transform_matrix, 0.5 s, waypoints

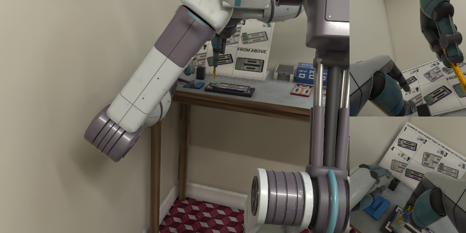R 585 257 938, 9 8 -99, 100 -3 9, 0, tips 22 50 153, 25 67 154, 9 56 79. L 673 355 903, 88 -31 -36, -41 -10 -91, 12, tips 22 -35 154, 23 -82 155, 9 -54 92. Base. Camera -818 214 1254, 92 13 -37, 15 -99 3
right matrix: 0.021 0.995 0.093 0.585 0.996 -0.029 0.080 0.257 0.082 0.090 -0.992 0.938; gripper: 0.000; thumb: 0.022 0.050 0.153; index: 0.025 0.067 0.154; middle: 0.009 0.056 0.079
left matrix: -0.245 -0.409 0.879 0.673 -0.945 -0.101 -0.310 0.355 0.216 -0.907 -0.362 0.903; gripper: 0.012; thumb: 0.022 -0.035 0.154; index: 0.023 -0.082 0.155; middle: 0.009 -0.054 0.092
base: 0.000 0.000 0.000

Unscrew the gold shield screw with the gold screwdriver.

right matrix: -0.288 0.956 0.062 0.587 0.954 0.280 0.108 0.255 0.086 0.090 -0.992 0.934; thumb: 0.025 0.066 0.147; index: 0.028 0.051 0.148
left matrix: -0.239 -0.422 0.875 0.674 -0.947 -0.097 -0.306 0.355 0.214 -0.901 -0.376 0.903; middle: 0.009 -0.054 0.093
